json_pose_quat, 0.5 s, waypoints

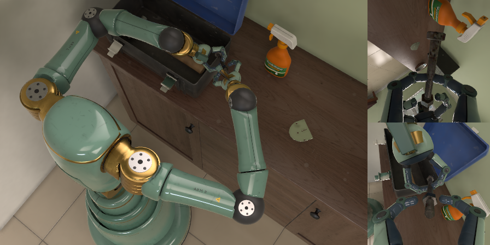R 414 -167 269, 52 67 -52, 84 -31 44, 26, tips 0 -19 85, 0 18 85. L 434 -154 247, 38 -72 -58, 78 -9 62, 3, tips 0 9 84, 0 -5 84. Camera -65 -473 1337, 25 26 -93, 60 -80 -6
{"right": {"position": [0.414, -0.167, 0.269], "rotation": [0.088, -0.652, -0.581, -0.479], "gripper": 0.026, "thumb": [0.000, -0.019, 0.085], "index": [0.000, 0.018, 0.085]}, "left": {"position": [0.434, -0.154, 0.247], "rotation": [0.457, 0.736, 0.498, -0.048], "gripper": 0.003, "thumb": [0.000, 0.009, 0.084], "index": [0.000, -0.005, 0.084]}}

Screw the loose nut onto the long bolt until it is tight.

{"right": {"rotation": [-0.165, -0.267, -0.832, -0.457], "gripper": 0.027}, "left": {"gripper": 0.000, "thumb": [0.000, -0.005, 0.073], "index": [0.000, 0.016, 0.063]}}
